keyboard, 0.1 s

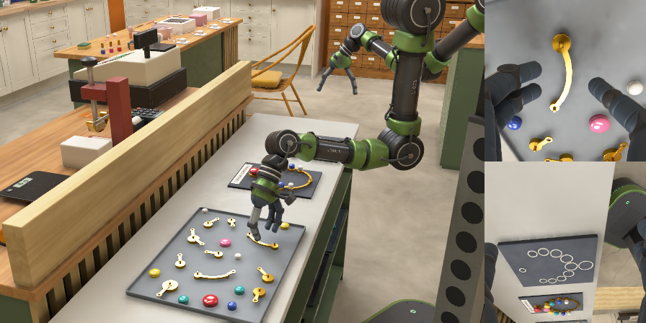R 390 614 2105, -8 97 -25, 95 0 -32, 126, tips 0 -75 146, 12 74 147, -12 74 147. L 59 735 1201, 0 100 0, -62 0 -78, 44, tips 0 31 146, 12 -30 147, -12 -30 147. Base. Camera 1608, 0 41 91, 100 0 0

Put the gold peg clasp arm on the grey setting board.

L> f2 q1 x4 thumb 0 -5 0 index 0 4 0 middle 0 4 0
